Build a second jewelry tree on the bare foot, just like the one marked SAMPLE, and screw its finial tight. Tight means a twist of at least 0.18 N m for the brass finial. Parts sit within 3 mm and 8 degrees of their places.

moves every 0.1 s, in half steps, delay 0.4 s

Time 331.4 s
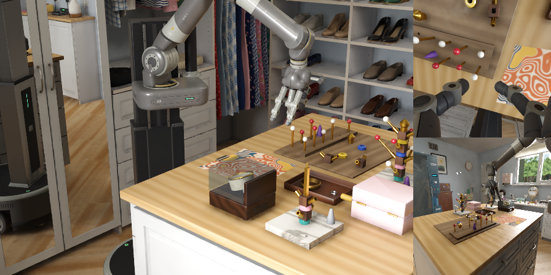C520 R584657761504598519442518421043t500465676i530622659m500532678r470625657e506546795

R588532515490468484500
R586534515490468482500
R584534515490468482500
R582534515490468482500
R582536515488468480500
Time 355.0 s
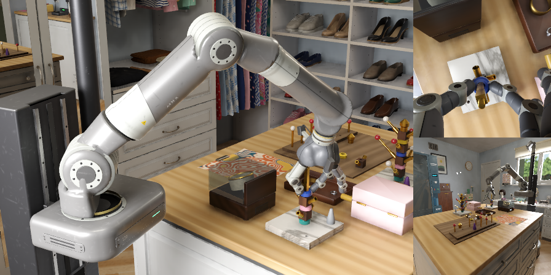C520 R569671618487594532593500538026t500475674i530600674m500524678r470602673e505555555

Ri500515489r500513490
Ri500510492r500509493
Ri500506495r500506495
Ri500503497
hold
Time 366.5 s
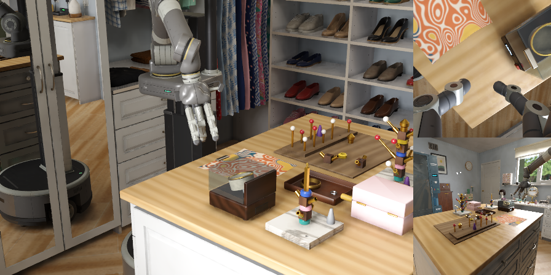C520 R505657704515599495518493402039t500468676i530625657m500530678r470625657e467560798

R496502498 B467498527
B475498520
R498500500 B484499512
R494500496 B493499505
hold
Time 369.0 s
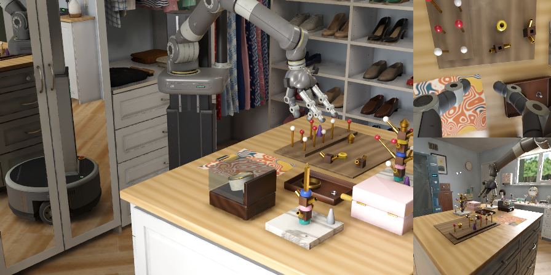C520 R598657749515599504565493424039t500468676i530625657m500530678r470625657e516560812

B524502551
R498498500 B519502538
R496498498 B513502525
B506501510
R496498498
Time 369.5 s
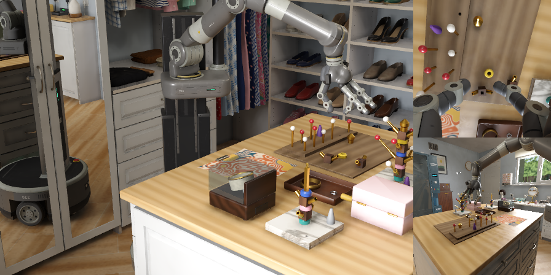C520 R628657765514599507580493441039t500468676i530625657m500530678r470625657e535560808

hold
hold
hold
hold
hold
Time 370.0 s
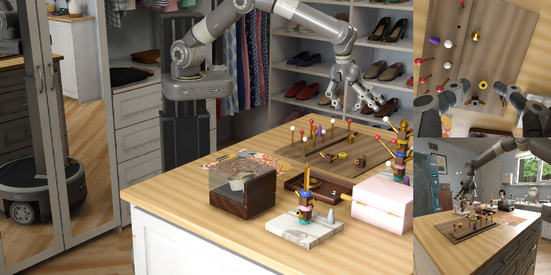C520 R631657767514599507582493443039t500468676i530625657m500530678r470625657e538560807

R500500490 B500500500
R504504478498502500500
R506518460494504500500
R508534448492504498500
R512546436492504498500
R512554428490506498500
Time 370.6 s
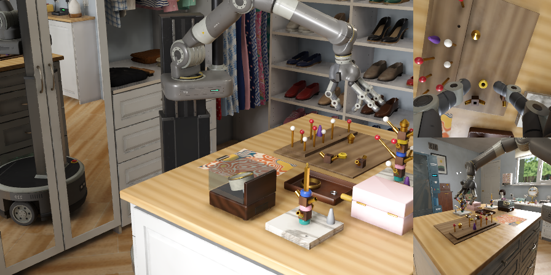C520 R631657765514599507582493443039t500468676i530625657m500530678r470625657e538561806

R512558424486506498500
R512560426486506498500
R512558430488506498500
R512558434488506498500
R510552446490506496500
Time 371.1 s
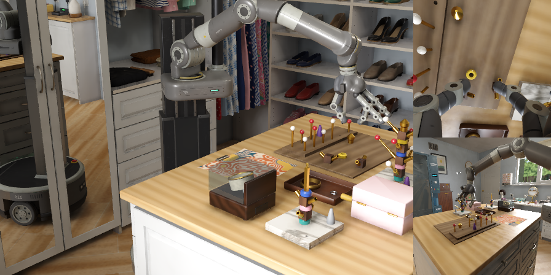C520 R634668749515599499579488440039t500468676i530625657m500530678r470625657e544573800

R506542462492504496500
R502530478494502498500
R502520492
R502510500
hold
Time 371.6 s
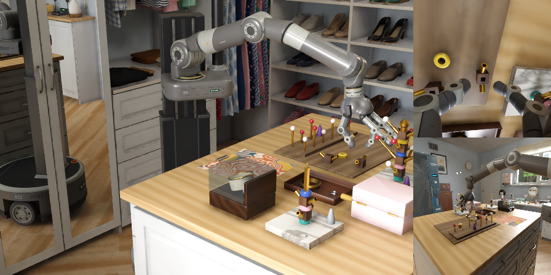C520 R637685731516598488575481437039t500468676i530625657m500530678r470625657e549589795

hold
hold
hold
R500512500
R498524500
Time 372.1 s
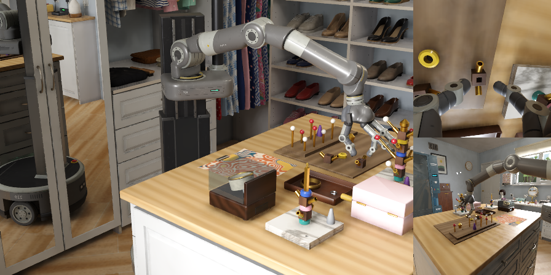C520 R637687729516598487575479437039t500468676i530625657m500530678r470625657e550591794

R498532500
R500532500
R500526500
R500518500
hold
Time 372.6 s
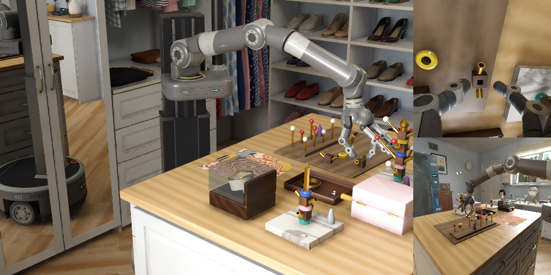C520 R637692729516598487575479437039t500468676i530625657m500530678r470625657e550593794

Rt500505500m500495500
R500504500t500506500
Rm500494500
Rt500506500m500494500
Rt500506500m500495500
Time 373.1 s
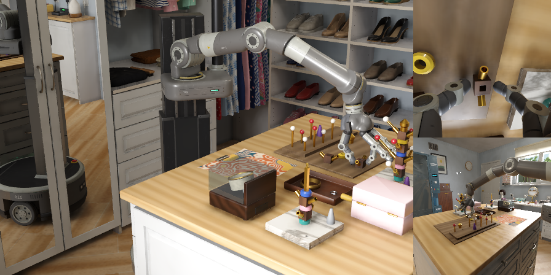C520 R637696729516598487575479437038t500468676i530625657m500529678r470625657e551596793

Rt500506500m500499500
R500500500t500503499i500499500m500497499
R500490500t500505498i500497502m500492497r500498502
R500476500t500507497i500493506m500486495r500494505
R500462500i500492506m500486495r500491508
R500460500t500508497i500492506r500491507
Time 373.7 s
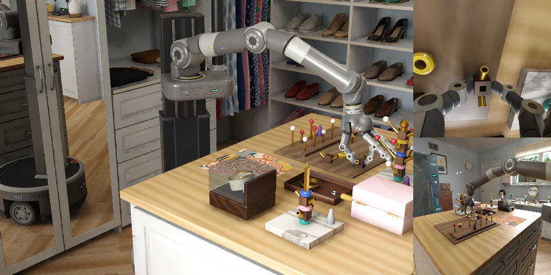C520 R637696730516598487575480437026t500475677i530625657m500524679r470625657e551595793

R500474500i500492506r500492506
Ri500492505r500492506
Ri500492505r500492505
Ri500492505r500492505
R500498502i500492505
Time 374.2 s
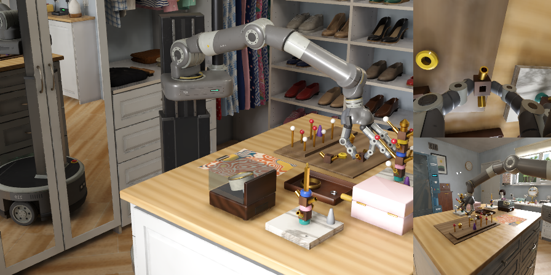C520 R637688729516598487575479437023t500475676i530615664m500522678r470616665e550591794

R498492514i500493504r500494504
R498482532500502500500i500492504r500494503
R498472558500506502500i500492504
R497468580502508502500
R497468596502508502500r500497501
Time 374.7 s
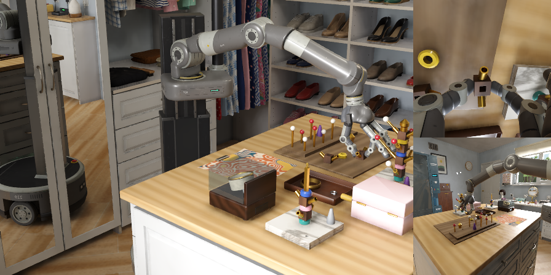C520 R637688731516598487575479437023t500475676i530603672m500522678r470605672e550590795

R495468602504510502500i500498501r500496502
R495468606504510502500
R497468606504510504500
R497468606504512504500
R495470606504512504500
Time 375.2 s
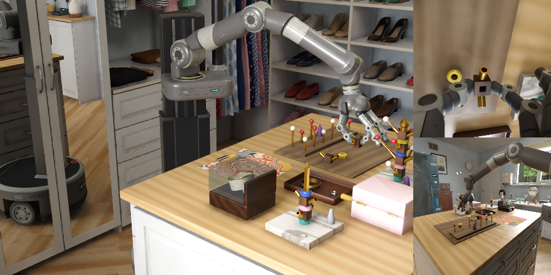C520 R636680753514598487570481432023t500475676i530595676m500522678r470598675e548571807

R495470606504510504500
R497470606504510504500
R497472606504512502500
R495472606504512502500
R495470606504512504500
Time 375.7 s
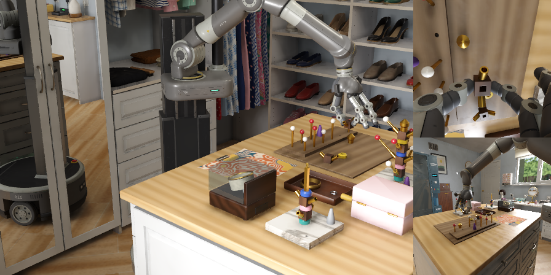C520 R635672779511599488564484425023t500475676i530595676m500522678r470596676e546558823

R497470604504512504500
R497470606504510504500
R495472606504510502500
R497470606504512502500
R497470604504512504500
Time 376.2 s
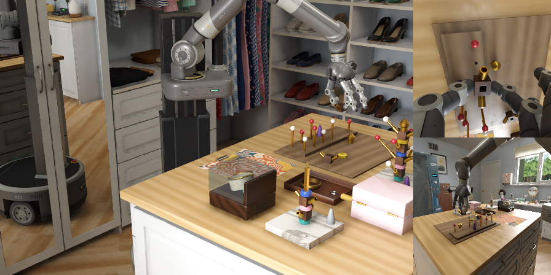C520 R634663812508599490554488417023t500475676i530595676m500522678r470596676e543549837

R497472606502510504500
R495472606502510502500
R495470606504510502500
R497470602504510502500
R497476594502508502500
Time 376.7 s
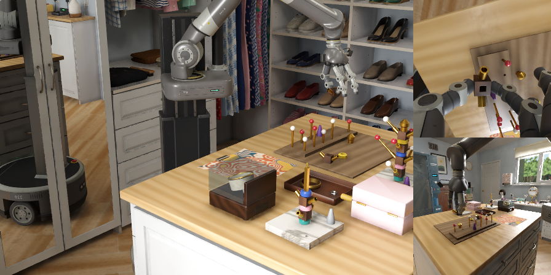C520 R633655841505600492545491411023t500475676i530595676m500522678r470596676e540545850

R497480582502506502500
R498484558
R498490534502502500500
R500496516
hold
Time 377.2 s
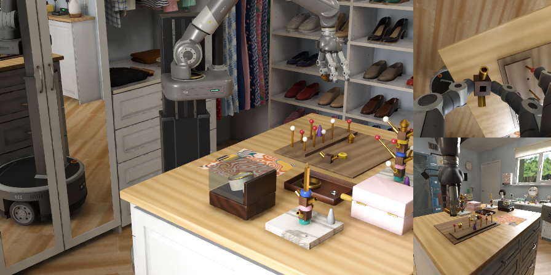C520 R632649866503600494538493408023t500475676i530595676m500522678r470596676e538544859

hold
hold
hold
R498498500 B496500493
B488500480
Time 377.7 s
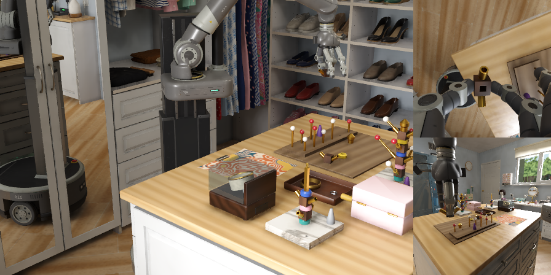C520 R632647873503600495536494407023t500475676i530595676m500522678r470596676e538544861

R498498500 B480501466
R498500500 B473501455
B467502446
R500500500 B463502437
R500498498500502500500 B459503431
B457503428
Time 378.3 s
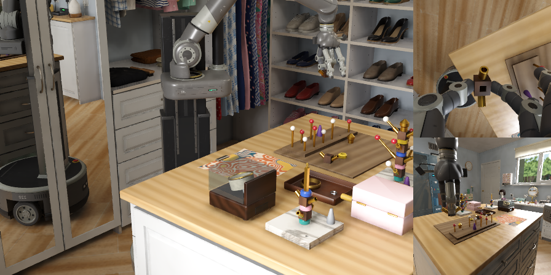C520 R631647867502600494529494404023t500475676i530595676m500522678r470596676e536544863

B457503428
B459503431
B462502436
B466502444
R500500502 B472502452
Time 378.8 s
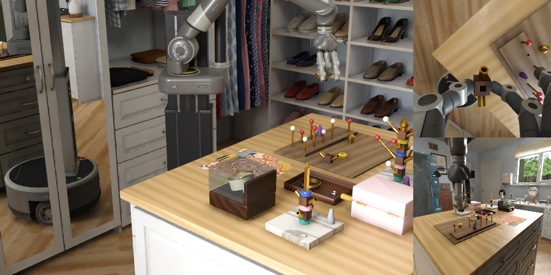C520 R622647848501600494500494400023t500475676i530595676m500522678r470596676e531544870

B479501464
R500500500 B487501480
B495500491
R502500502 B504500494
R500498500500498500500t500509497m500489497r500499500 B513500488
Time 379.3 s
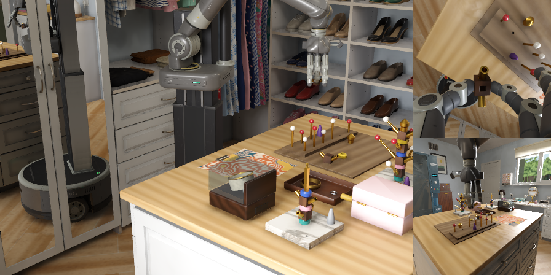C520 R613647836499600494480494402023t500475676i530595676m500522678r470596676e528544876

B521500479
B529500471
R496500496 B537499464
B544498458
B551498454
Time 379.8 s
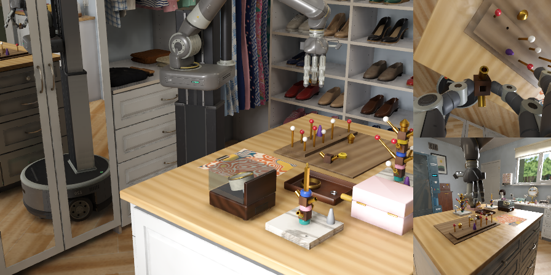C520 R609647828499600494477494403023t500476676i530595676m500522678r470595676e525544871

B556498451
B561497446
B564496441
B567496440
B569496440
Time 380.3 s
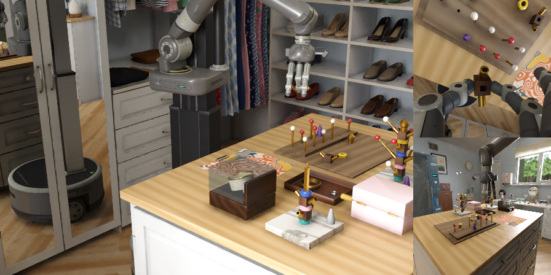C520 R582647786498600494462494408023t500476676i530595676m500522678r470595676e506544842

R498498502500502500500 B569496440
B568496440
B567496442
B564496445
B560497449
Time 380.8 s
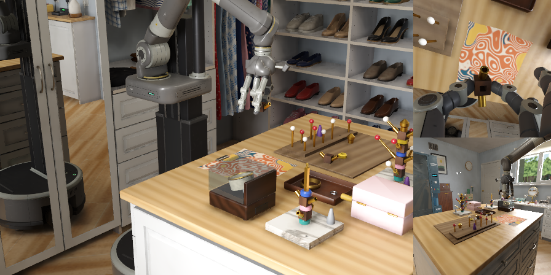C520 R537647738497600495444494418023t500476676i530595676m500522678r470595676e471544805

B555497454
B549497457
B543498463
R502500502 B535498472
B527499478
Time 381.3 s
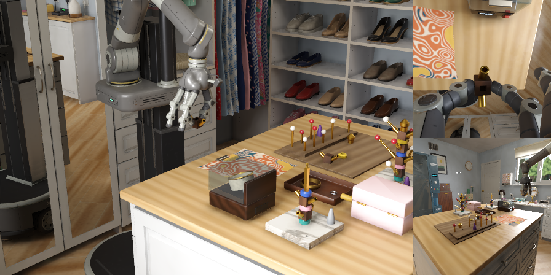C520 R476647697496600496425494434023t500476676i530595676m500522678r470595676e431544780

R504498502 B519499485
R506498504 B511499491
B504499498
B503499503
B507499507
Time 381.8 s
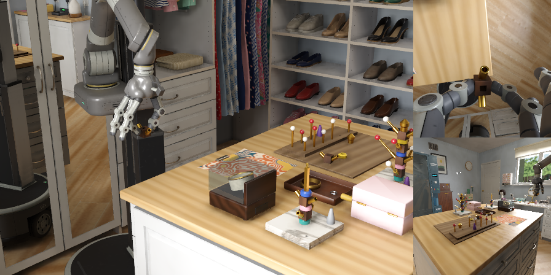C520 R445647683496600496419495442023t500476676i530595676m500522678r470595676e409544770

R496500498500498500500 B513499512
B518500519
B522500525
R504498502 B526500529
B531500534
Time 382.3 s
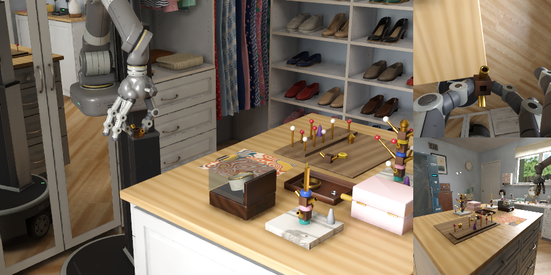C520 R443647682495600496419494441023t500476676i530595676m500522678r470595676e406544768

R500500500 B535501540
R500500500 B539501544
B543502547
B547502551
B551503553
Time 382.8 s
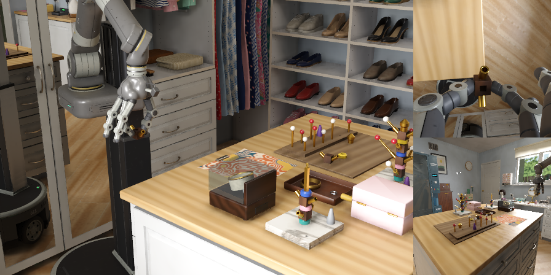C520 R444647680496600496426494433023t500476676i530595676m500522678r470595676e399544762

R500500500 B554503557
B557504559
B560504561
B563504563
B565505565
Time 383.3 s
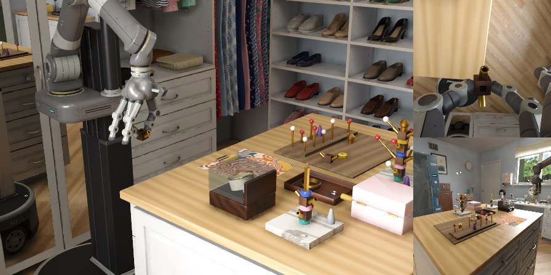C520 R449647677497600495439494421023t500476676i530595676m500522678r470595676e389544749

B567505567
B569505566
B570505567
B571506569
B573506570
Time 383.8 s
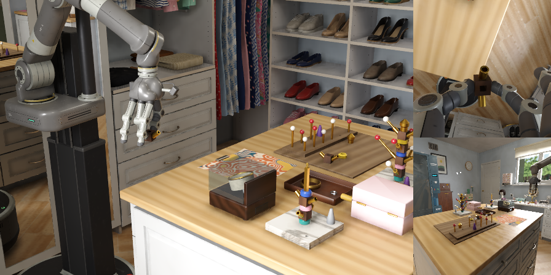C520 R455647675498600494460494409023t500476676i530595676m500522678r470595676e380544731

B574506569
B574506569
B574506570
B573506570
B573506569
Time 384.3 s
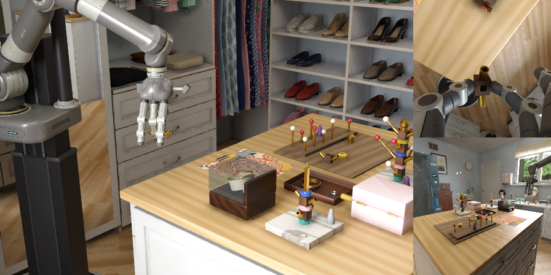C520 R463647674500600494486494401023t500476676i530595676m500522678r470595676e375544707

B572505568
B571505567
B570505568
B568505566
B567505563
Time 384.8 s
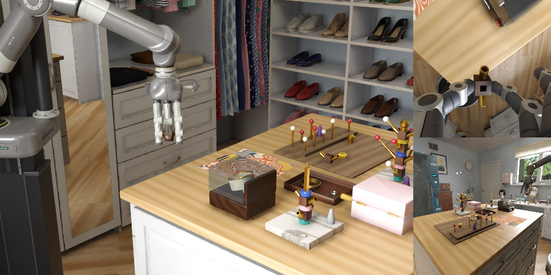C520 R471647675501600494516494402023t500476676i530595676m500522678r470595676e377544682

B564504560
B562504557
B559504555
B556503552
B553503548
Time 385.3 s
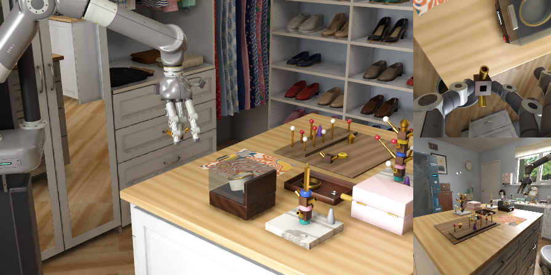C520 R477647677503600495539494408023t500476676i530595676m500522678r470595676e385544660

B550503546
B547502542
B543502537
B539502535
B534501530
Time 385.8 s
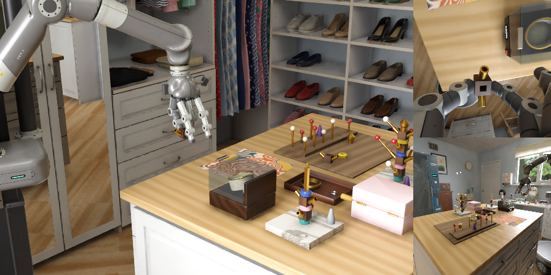C520 R482647681504600496560494420023t500476676i530595676m500522678r470595676e395544644

R500500500 B530501525
B527501522
B523501518
R500498498 B518500513
B513500509
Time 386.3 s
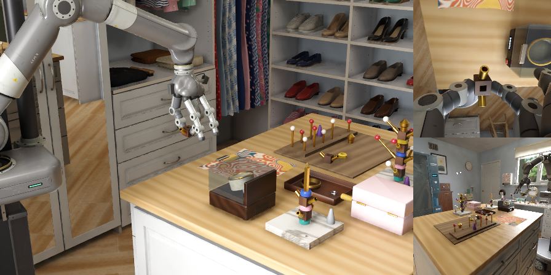C520 R484647684504600496570494429023t500476676i530595676m500522678r470595676e404544635

B508500507
B504500504
B504500505
B511500510
B521500515
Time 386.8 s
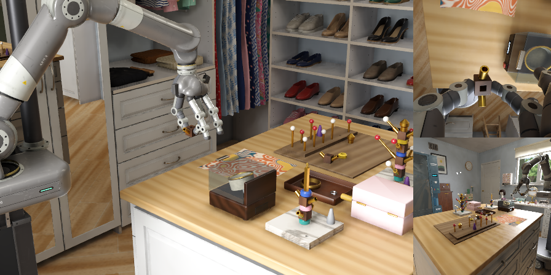C520 R487647684505600496574494433023t500476676i530595676m500522678r470595676e409544631

B532501518
B541501521
R500500500 B549501525
B555501530
B560501535
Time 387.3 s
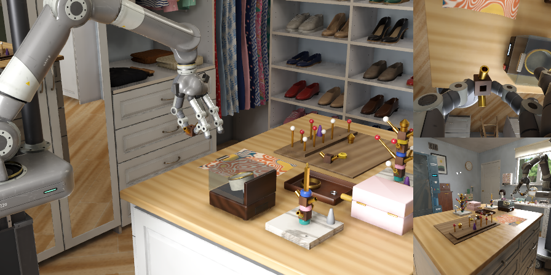C520 R488647684505600496577494437023t500476676i530595676m500522678r470595676e413544627

B564502539
B566502541
B566502539
B564502539
B561502538
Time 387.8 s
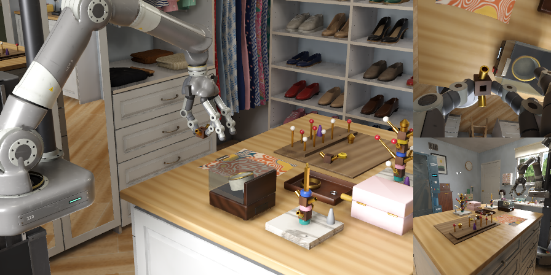C520 R499647678505600497585494448023t500476676i530595676m500522678r470595676e432544612

B556501535
B549501530
B541501527
B533501521
B523500514
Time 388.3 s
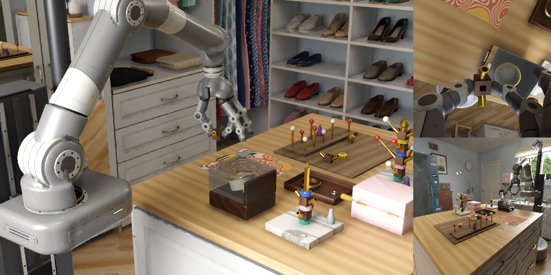C520 R510647674506600498591494460023t500476676i530595676m500522678r470595676e454544598

R500498498t500508497m500487496 B513500507
hold
hold
hold
R500500500
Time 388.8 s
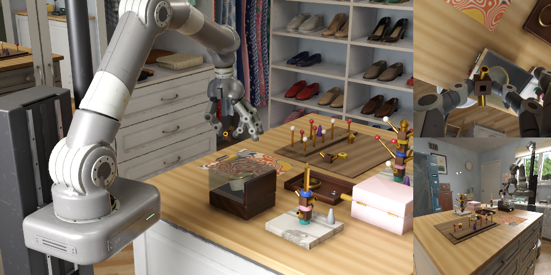C520 R517647672506600498594494467023t500476676i530595676m500522678r470595676e465544593

hold
hold
R508492490500502500500 B500500500
R520486478500506498500
R538484458498510498500
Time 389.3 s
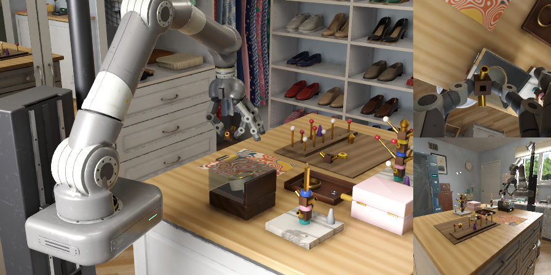C520 R517647672506600498594494467023t500476676i530595676m500522678r470595676e465544593

R552486444498514498500
R564488434498516498500
R568490426498518496500
R570492424498520496500
R570492426496522496500
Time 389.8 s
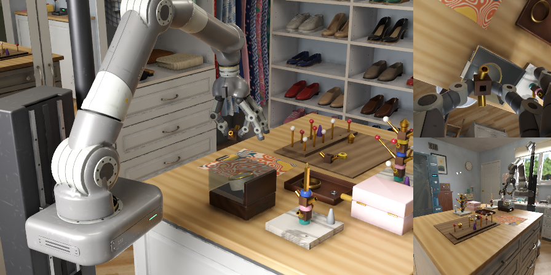C520 R524644664507600497592492461023t500476676i530595676m500522678r470595676e466542590

R570494426496522494500
R572494426496522494500
R570494426496520496500
R570496426498520496500
R568498428498518494500
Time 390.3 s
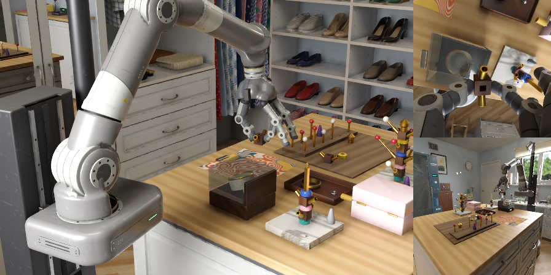C520 R544642644510599493582488444023t500476676i530595676m500522678r470595676e470541584

R562500432498516494500
R550504446498514496500
R536510464498510498500
R518514482
R504516494
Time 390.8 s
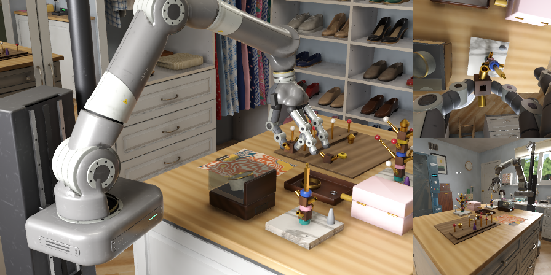C520 R562641626512599490571484431023t500476676i530595676m500522678r470595676e476542580

R498510498
R500504500
hold
hold
R498502498
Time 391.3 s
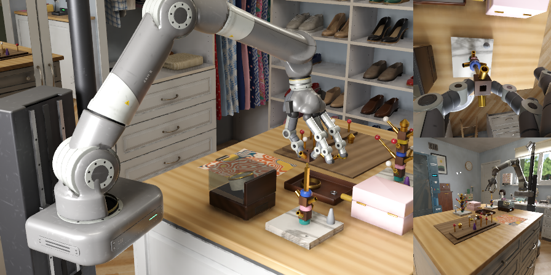C520 R568644619512598488566483427023t500476676i530595676m500522678r470595676e479544580

R496506498500502500500
R496516500
R498522500
R500518500
R500512500
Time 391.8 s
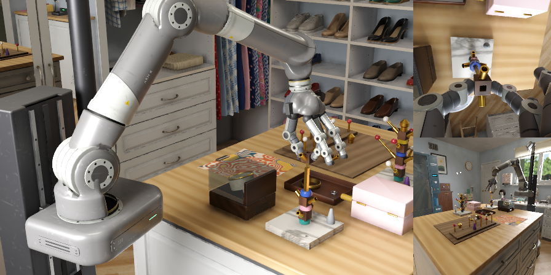C520 R568645619513598488566483427023t500476676i530595676m500522678r470595676e479544580

R500510498
R500510498
R500506500
hold
hold
